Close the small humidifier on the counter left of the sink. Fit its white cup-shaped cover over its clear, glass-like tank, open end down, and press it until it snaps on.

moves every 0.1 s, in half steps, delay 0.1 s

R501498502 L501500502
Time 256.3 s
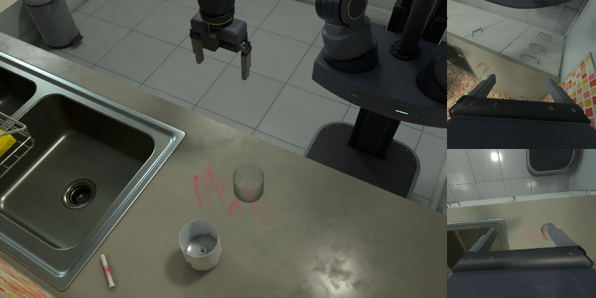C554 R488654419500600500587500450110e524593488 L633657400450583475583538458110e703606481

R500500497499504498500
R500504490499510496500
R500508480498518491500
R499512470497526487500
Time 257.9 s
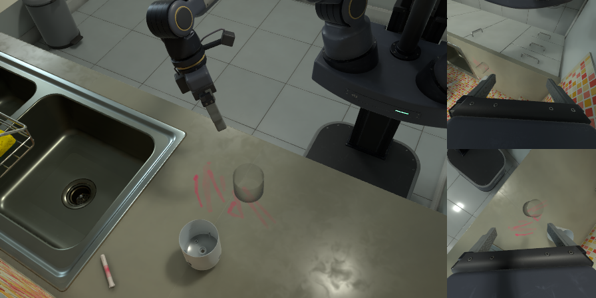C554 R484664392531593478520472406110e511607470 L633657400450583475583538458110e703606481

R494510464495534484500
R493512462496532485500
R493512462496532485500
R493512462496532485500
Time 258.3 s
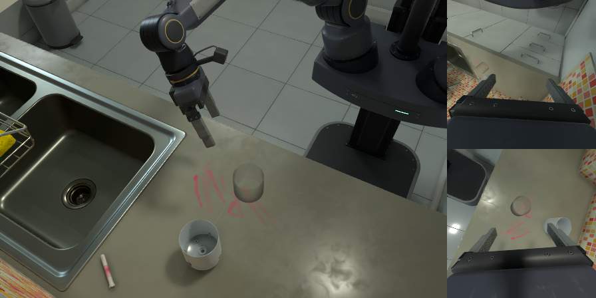C554 R482668382535587466489468406110e508613466 L632657400450583475583538458110e703606481

R493512462495534484500
R495510461495532484500
R494512464496532485500
R493512462496532485500
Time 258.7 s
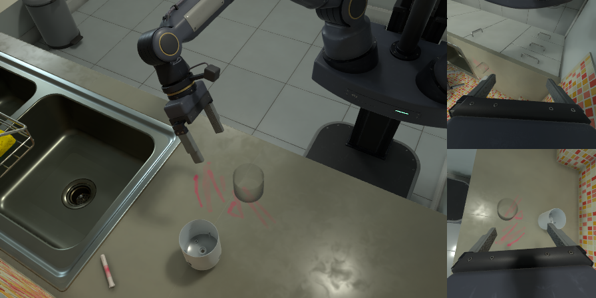C554 R481670374535582456465468412110e506616464 L632657400450583475583538458110e703606481

R493512462496532485500
R493512462495534484500
R492512463496534485500e492514499
R492512463496532485500e492514496
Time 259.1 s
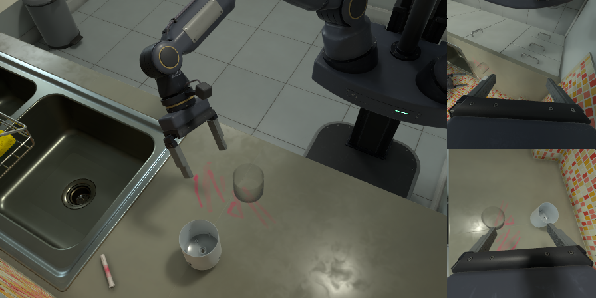C554 R479673366532577445440471425110e505618461 L632657400450583475583538458110e703606481

R492512463495532484500e497510492
R493514465496532485500e500508490
R494516464496532485500
R494514464496534485500
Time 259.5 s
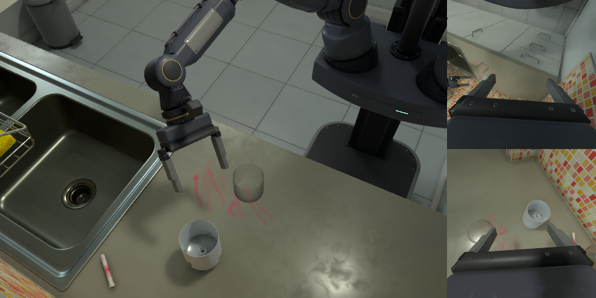C554 R476677357526572436421478443110e504621460 L632657400450583475583538458110e703606481

R493512465496532485500
R493514465496532485500
R496518465495534484500
R496518465495534484500
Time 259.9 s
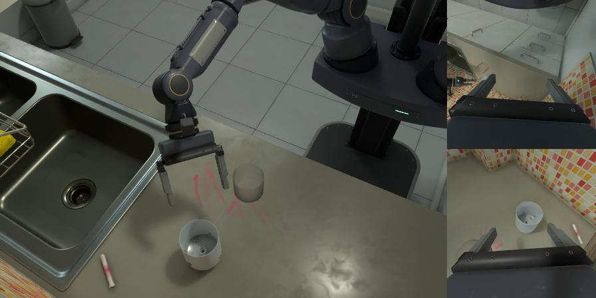C554 R475681349517567428407487466110e505623456 L632657400450583475583538458110e703606481

R495516468496532485500
R497518470497530487500
R499514476497526490500
R500510484497518492500
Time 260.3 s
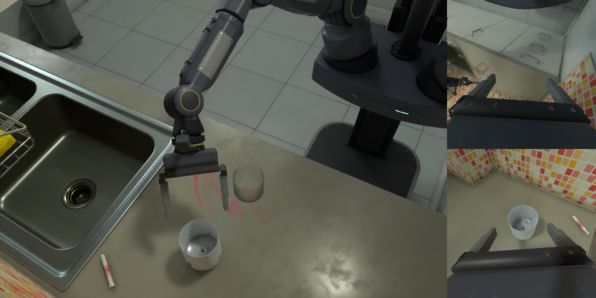C554 R474685342507564423401498489110e506624452 L633657400450583475583538458110e703606481

R499504493498508497500
L501498502
R501496502500500500500
hold
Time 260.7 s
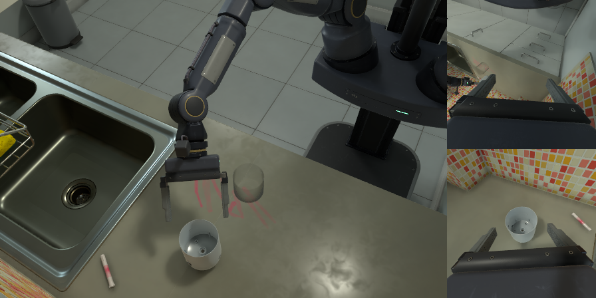C554 R473686340504563422400500495110e507625451 L633657400450583475583538458110e703606481

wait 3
R504498502
hold
R501496502
hold
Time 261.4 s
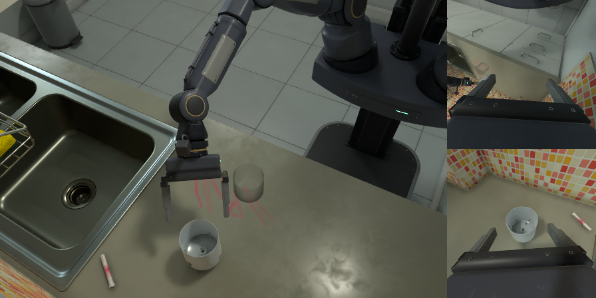C554 R474686340504563422400500495110e507624451 L633657400450583475583538458110e703606481

R501498502
R502502499
R503510488
R503520475
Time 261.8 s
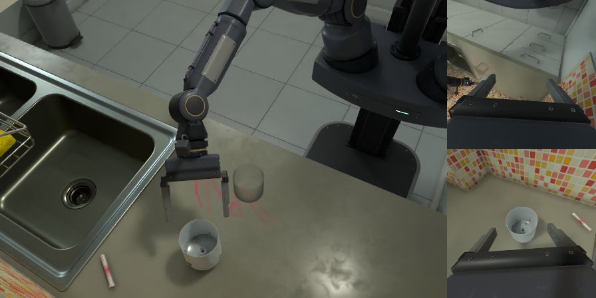C554 R473686340504563422400500495110e507625451 L633657400450583475583538458110e703606481

R503530462
R502534458500502500500
R505534458
R503530465500500500467
